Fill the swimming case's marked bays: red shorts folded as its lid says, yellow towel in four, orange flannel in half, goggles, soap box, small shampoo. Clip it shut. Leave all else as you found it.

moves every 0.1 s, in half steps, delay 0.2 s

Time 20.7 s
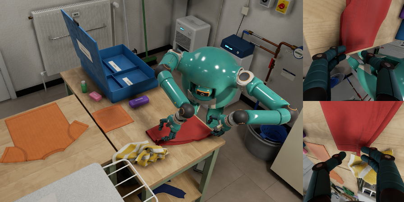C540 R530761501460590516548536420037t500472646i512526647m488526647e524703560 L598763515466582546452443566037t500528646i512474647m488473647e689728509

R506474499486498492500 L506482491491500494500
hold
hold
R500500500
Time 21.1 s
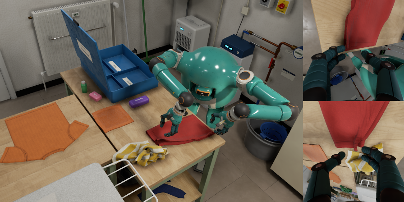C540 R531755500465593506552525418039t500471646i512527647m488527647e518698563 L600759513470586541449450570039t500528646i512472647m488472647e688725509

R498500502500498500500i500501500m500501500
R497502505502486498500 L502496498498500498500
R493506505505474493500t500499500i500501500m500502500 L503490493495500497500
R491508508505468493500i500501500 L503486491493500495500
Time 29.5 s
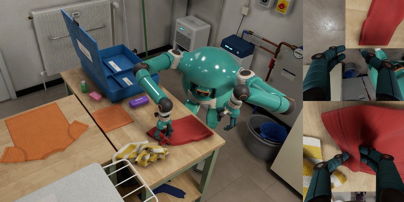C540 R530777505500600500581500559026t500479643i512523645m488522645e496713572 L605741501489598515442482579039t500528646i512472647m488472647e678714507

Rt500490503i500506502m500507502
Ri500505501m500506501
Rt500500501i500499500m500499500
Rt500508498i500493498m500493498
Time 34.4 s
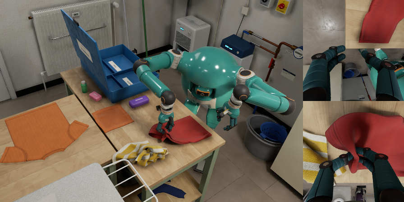C540 R532763507497600499581503559001t500492642i512511644m488510644e497705574 L605741500489598515442482579039t500528646i512472647m488472647e678714506

R518450509496500509500
R520450509495500507500
R518454511495500507500
R512472508
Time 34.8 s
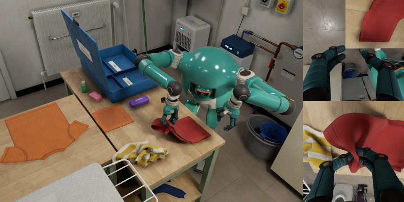C540 R536752509491599494580510559001t500492642i512511644m488510644e500699575 L605741500489598515442482579039t500528646i512472647m488472647e678714506

hold
hold
hold
hold
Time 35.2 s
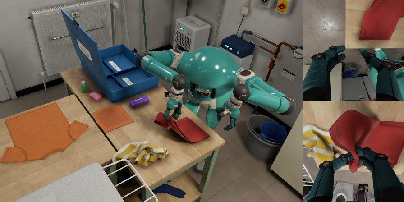C540 R538748511489599493580513558001t500492642i512510644m488510644e500697575 L605741500489598515442482579039t500528646i512472647m488472647e678714506

hold
hold
hold
R500498500
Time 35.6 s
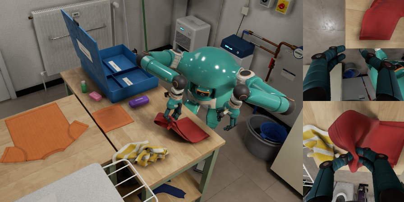C540 R538748511489599493580513558001t500492642i512510644m488510644e500697575 L605741500489598515442482579039t500528646i512472647m488472647e678714506

hold
hold
hold
R511476506497500505500
R523450512493500507500e516464507
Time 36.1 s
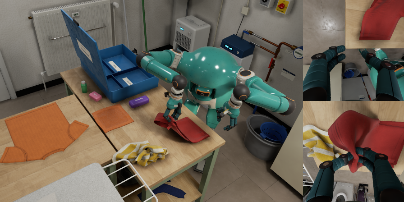C540 R538747511489599493580513558001t500492642i512510644m488510644e501697575 L605741500489598515442482579039t500528646i512472647m488472647e678714506

R530438517492500510500e520458509
R530442517492500510500e522460508
R529444515494500509500
R527444513494500509500
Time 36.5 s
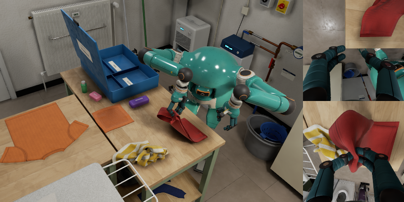C540 R543736514483598487579522558001t500492642i512510644m488510644e504689576 L605741500489598515442482579039t500528646i512472647m488472647e678714507

R527444515494500509500
R525444516492500510500
R517442513492498512500
R508438513492494512500
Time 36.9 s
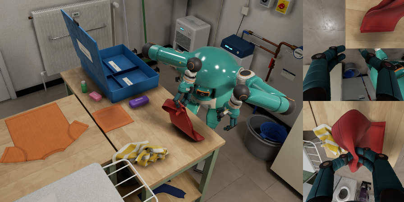C540 R549724517476595482577530556001t500492642i512510644m488510644e510682578 L605741500489598515442482579039t500528646i512472647m488472647e678714507

R509436515490492512500e516464521
R508438519490492512500e516462523
R509436517490492514500e518466521
R505436515490492512500e514470522
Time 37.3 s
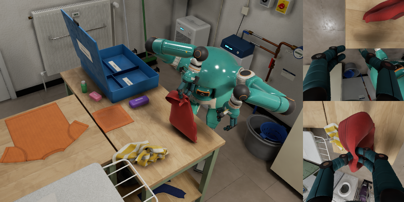C540 R551711520469591474571540558001t500492642i512510644m488510644e513675582 L605741500489598515442482579039t500528646i512472647m488472647e678714507

R488452523492490510500
R468466534493486507500
R458474540495484505500
R459476542496486503500 L500500500
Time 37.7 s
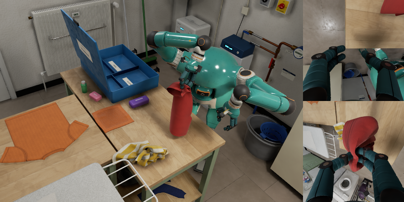C540 R547699526465587465562550561000t500492642i512510644m488510644e512671588 L605741500489598515442482579039t500528646i512472647m488472647e678714507

R461476542496486503500
R461476542495486505500
R461476542495484505500m500480490e459502552
R461474542495484505500e461504554
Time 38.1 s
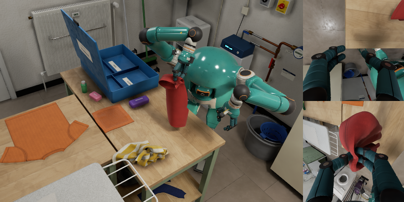C540 R540695533467585459555553565000t500492642i512510644m488510644e501671597 L605741500489598515442482579039t500528646i512472647m488472647e678714507

R459476542495486505500e461508552
R459476542495486505500e462512550
R461476542494486503500e463518545
R461476542496486503500e464526535
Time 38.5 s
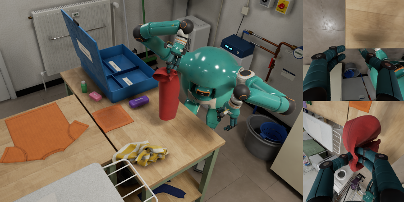C540 R531690542469582451545558568000t500492642i512510644m488509644e493673609 L605741500489598515442482579039t500528646i512472647m488472647e678714507

R463476541497486505500
R466480537495486505500
R480488524
hold
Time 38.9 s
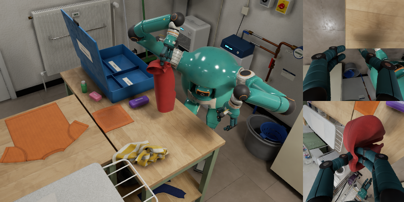C540 R523685551472579445536561570000t500492642i512510644m488509644e486678617 L605741500489598515442482579039t500528646i512472647m488472647e678714507

hold
hold
hold
hold
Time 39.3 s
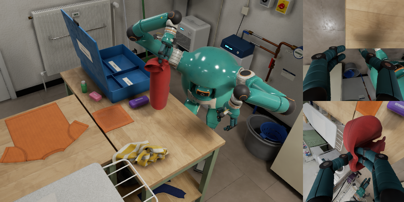C540 R522684552473579445535562570000t500492642i512510644m488509644e485678618 L605741500489598515442482579039t500528646i512472647m488472647e678714507

hold
R500500500500498500500
hold
hold
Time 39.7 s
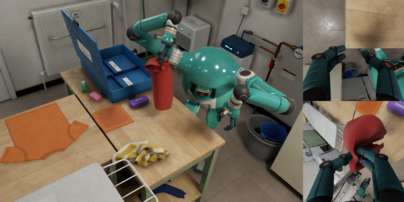C540 R522684552473579445535562571000t500492642i512510644m488509644e485678618 L605741500489598515442482579039t500528646i512472647m488472647e678714507

hold
hold
hold
hold
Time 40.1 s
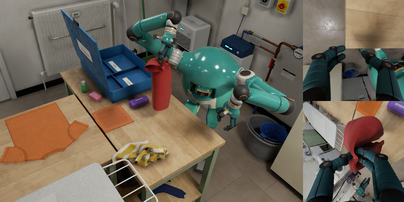C540 R522684552473579445535562571000t500492642i512510644m488509644e485679618 L605741500489598515442482579039t500528646i512472647m488472647e678714507

hold
hold
hold
hold
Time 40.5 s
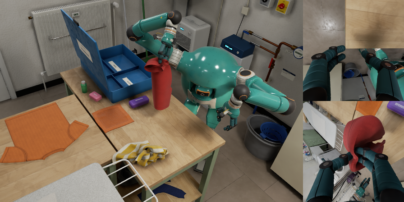C540 R522684552473579445535562571000t500492642i512510644m488509644e485679618 L605741500489598515442482579039t500528646i512472647m488472647e678714507

hold
hold
hold
hold
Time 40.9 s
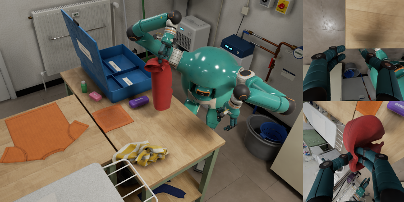C540 R522684552473579445535562571000t500493642i512510644m488509644e485679618 L605741500489598515442482579039t500528646i512472647m488472647e678714507

hold
hold
hold
hold
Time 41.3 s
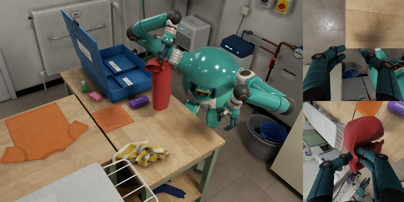C540 R522684552473579445535562571000t500493642i512510644m488509644e485679618 L605741500489598515442482579039t500528646i512472647m488472647e678714507

hold
hold
hold
hold
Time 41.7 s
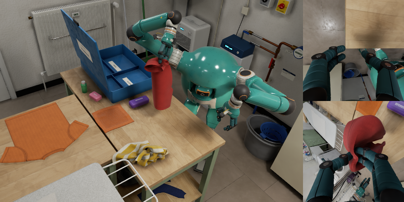C540 R522684552473579445535562571000t500493642i512510644m488509644e485679618 L605741500489598515442482579039t500528646i512472647m488472647e678714507

hold
hold
hold
hold
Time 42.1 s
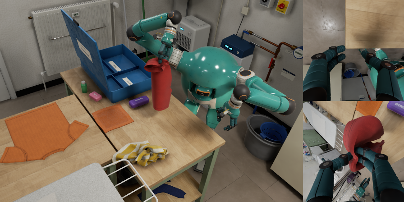C540 R522684552473579445535562571000t500493642i512510644m488509644e485679618 L605741500489598515442482579039t500528646i512472647m488472647e678714507

hold
hold
hold
hold
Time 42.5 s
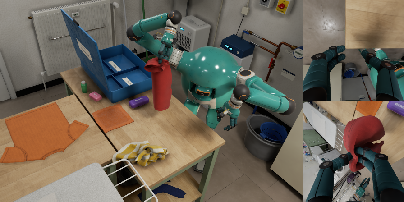C540 R522684552473579445535562571000t500493642i512510644m488509644e485679618 L605741500489598515442482579039t500528646i512472647m488472647e678714507

hold
hold
hold
hold
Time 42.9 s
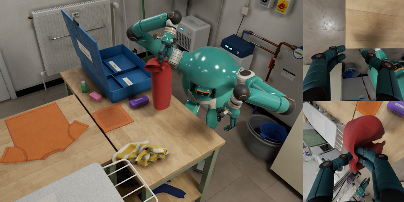C540 R522684552473579445535562571000t500493642i512510644m488509644e485679618 L605741500489598515442482579039t500528646i512472647m488472647e678714507

hold
hold
hold
hold
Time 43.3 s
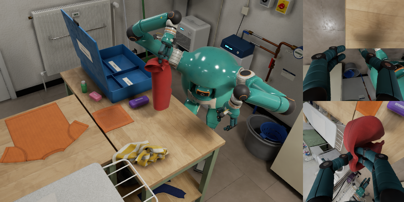C540 R522684552473579445535562571000t500493642i512510644m488509644e485679618 L605741500489598515442482579039t500528646i512472647m488472647e678714507

hold
R499508492509508492500
R497516484516518485500
R498520480519520482500
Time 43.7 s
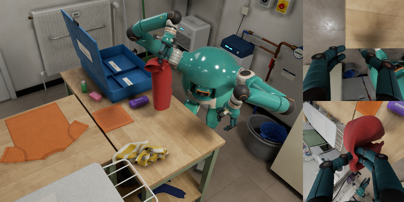C540 R522685551474581447538559571000t500493642i512510644m488509644e485678617 L605741500489598515442482579039t500528646i512472647m488472647e678714507

R496522480519520482500
R494522481519520482500
R495522483521520482500
R495520483519520482500
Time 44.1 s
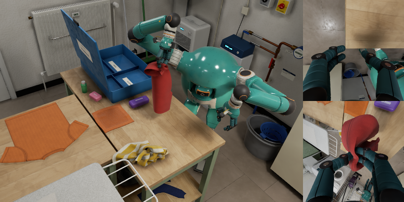C540 R521690547478590463555542572000t500493641i512510644m488509644e487678611 L605741500489598515442482579039t500528646i512472647m488472647e678714507

R495520483519522482500e510500478
R495520483519522482500e511498482
R495518483519520482500e509498484
R495520483519520480500e509498482
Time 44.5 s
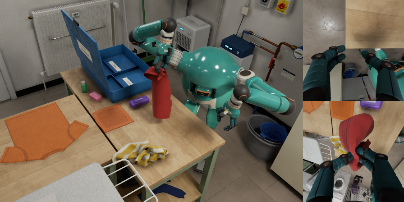C540 R520695544487597480571523567000t500493641i512510644m488510645e490678605 L605741500489598515442482579039t500528646i512472647m488472647e678714507

R495522483517520483500e509500482
R496514487510528488500e508498488
R497506494503534495500e506496497
R500500498502538498500i500479490
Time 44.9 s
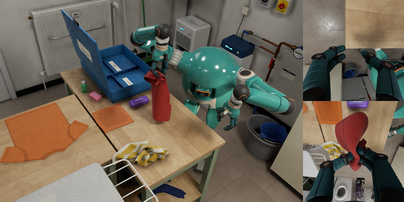C540 R519699541497600494583506555000t500493641i512510644m488510645e491678602 L605741500490598515442482579039t500528646i512472647m488472647e678714507

R500500498502538498500
R499500496500538498500
R499500496500538498500
R499500496500538498500
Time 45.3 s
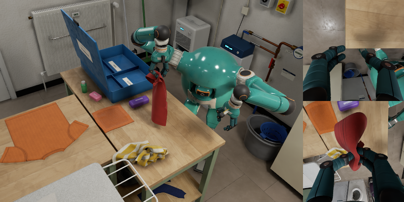C540 R519699540497600495596504526000t500493641i512510645m488510645e492678601 L605741500489598515442482579039t500528646i512472647m488472647e678714507

R499502496500538498500t500522487m500479490e506490501
R499502496500538498500
R499500496502538498500
R499500496502538498500m500479489
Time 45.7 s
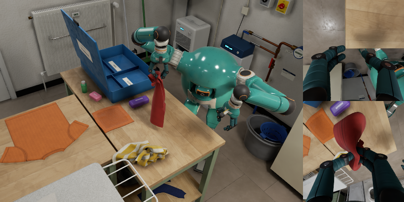C540 R519699539497600496600503502000t500494641i512510645m488510645e493676602 L605741500489598515442482579039t500528646i512472647m488472647e678714507

R499502496500538498500t500522486
R499502496500538498500
R497500496500538498500
R497500496502538498500e507490503
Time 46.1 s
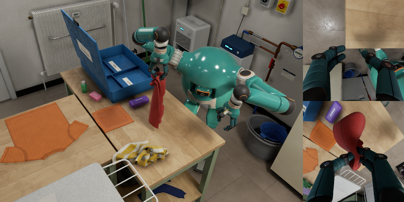C540 R519700539498600498595501470000t500494641i512510645m488510645e494676601 L605741500489598515442482579039t500528646i512472647m488472647e678714507

R497500496502540498500
R499500496500540498500
R497502496500538500500
R497502496500538500500
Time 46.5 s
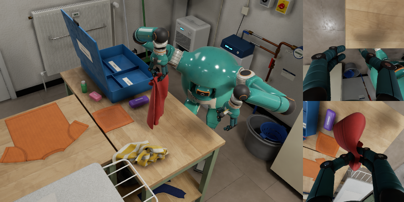C540 R518700538499600499583500444000t500494641i512510645m488510645e495674601 L605741500489598515442482579039t500528646i512472647m488472647e678714507

R497500496502538498500
R500500498502538498500
R499500496500538498500e505494505
R497500496496538499500
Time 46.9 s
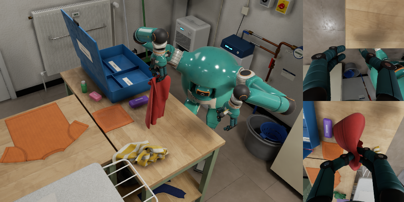C540 R518700537500600500567500425000t500494641i512510645m488510645e496674601 L605741500489598515442482579039t500528646i512472647m488472647e678714507

R495498495494538501500
R493500495494538501500
R495502497494538501500e492506503
R495502497494538501500
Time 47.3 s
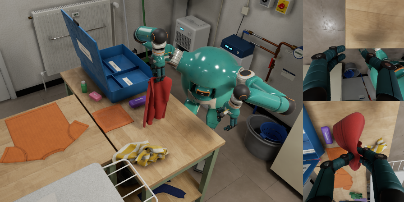C540 R517701536499600497543497410000t500494641i512510645m488510645e496673602 L605741500489598515442482579039t500528646i512472647m488472647e678714507

R495500495492538501500
R497498494492538501500
R497498496494538501500e494506499
R495500495494538501500
